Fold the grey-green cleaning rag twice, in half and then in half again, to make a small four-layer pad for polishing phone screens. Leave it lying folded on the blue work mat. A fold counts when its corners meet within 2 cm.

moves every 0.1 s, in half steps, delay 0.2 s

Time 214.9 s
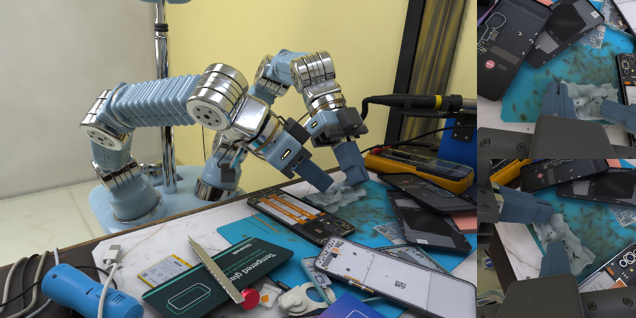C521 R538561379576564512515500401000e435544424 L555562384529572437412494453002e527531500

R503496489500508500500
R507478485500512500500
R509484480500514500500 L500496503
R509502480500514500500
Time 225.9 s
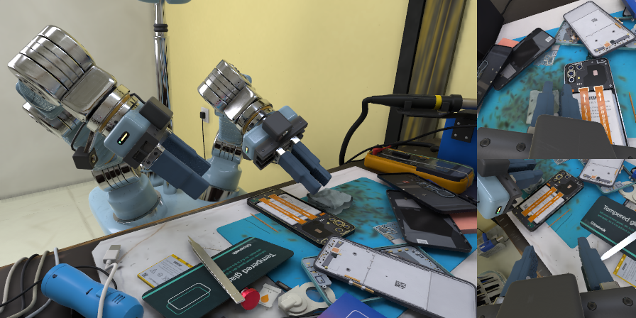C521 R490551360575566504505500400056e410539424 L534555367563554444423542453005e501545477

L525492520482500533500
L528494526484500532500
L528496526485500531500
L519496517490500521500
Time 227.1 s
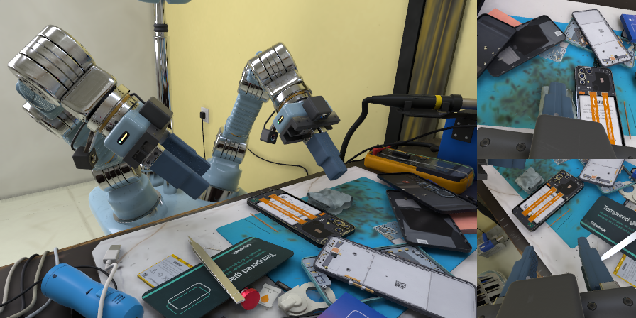C521 R490551360575566504505500400056e410539424 L542556374540565435415500448000e516534490

L503528506
L503520503
L502492496
L499470487
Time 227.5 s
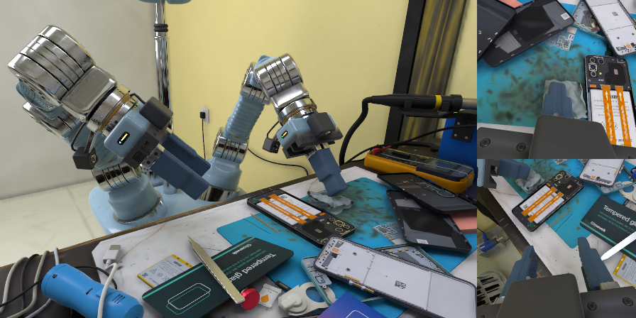C521 R490551360575566504505500400056e410539424 L543563374538568438415500448000e517535490

L494476476
L491496467
L489512469
L489514480
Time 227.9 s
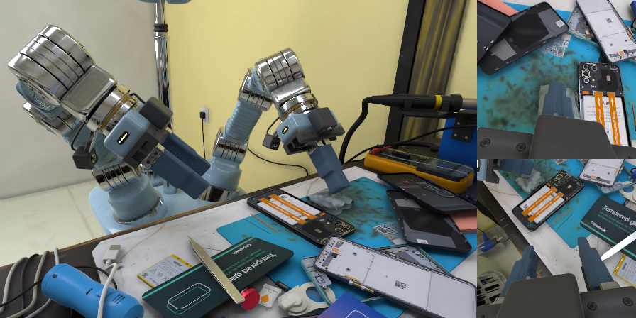C521 R490551360575566504505500400056e410539424 L542559370538568438415500448000e516538486

L490514490
L494512497
L499506501
L500500503
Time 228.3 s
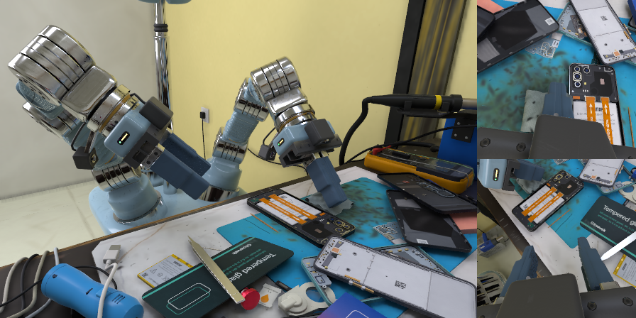C521 R490551360575566504505500400056e410539424 L540563366538568438415500448000e513544480

hold
hold
L498474510499500499500
L499450520497500497500
L502438540499500499500
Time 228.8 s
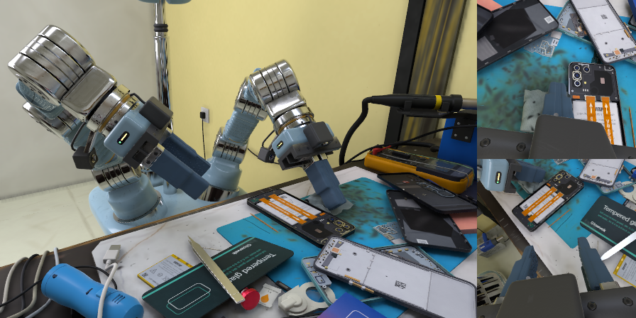C521 R490551360575566504505500400056e410539424 L540563366538568438415500448000e513544480

L504450551501500501500
L503468538503500503500
L502486517
hold
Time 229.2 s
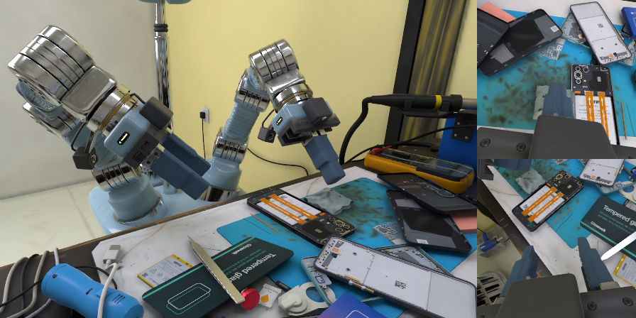C521 R490551360575566504505500400056e410539424 L540554372539567437415500448000e514538486

hold
L500498503
L496508493
L489524474499500499500
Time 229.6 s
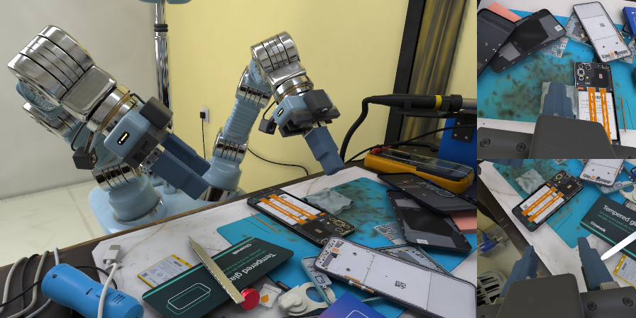C521 R490551360575566504505500400056e410539424 L540552374538568438415500448000e514537487

L488538464
L492540472
L502532487
L508522500499500501500
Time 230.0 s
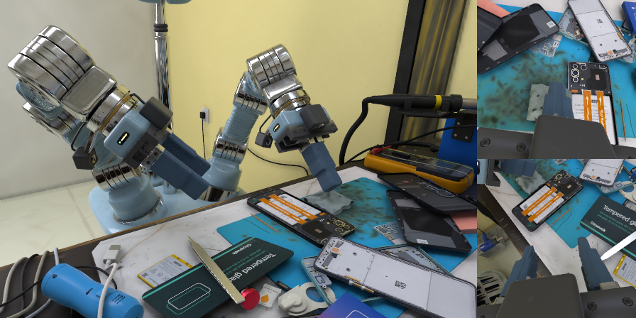C521 R490551360575566504505500400056e410539424 L538560368539568438415501448000e512541482

L512512510
L515506513e521494510
L515504513e520496509
L515502513e515494507
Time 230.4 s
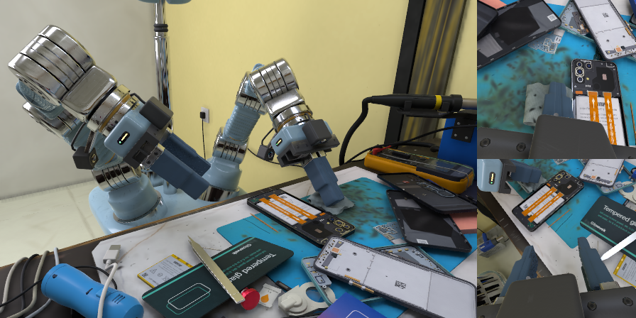C521 R490551360575566504505500400056e410539424 L540563368538568437415500448000e514540483

L512490513
L505470511
L498450516
L492442527
